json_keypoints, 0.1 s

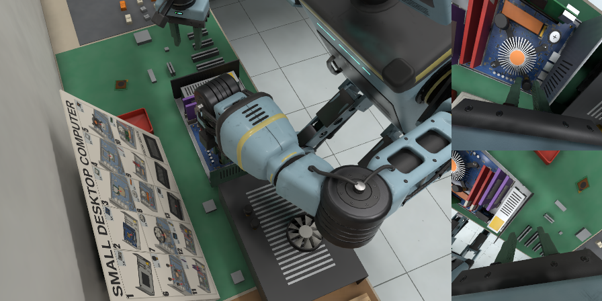R 401 -278 956, -1 0 -100, 70 -71 -1, 43. L 461 -11 858, 0 0 -100, -9 100 0, 23. Base. Camera 668 400 1641, -24 -45 -86, -87 50 -2
{"right": {"points": [401.8, -278.5, 1076.0, 379.1, -255.8, 956.2, 423.2, -300.5, 955.8]}, "left": {"points": [460.9, -11.6, 977.7, 459.3, 9.9, 857.7, 463.2, -32.6, 857.6]}, "base": [0.0, 0.0, 0.000]}

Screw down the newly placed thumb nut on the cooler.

{"left": {"points": [460.9, -11.6, 977.5, 448.6, 6.0, 857.5, 473.6, -28.6, 857.4]}}
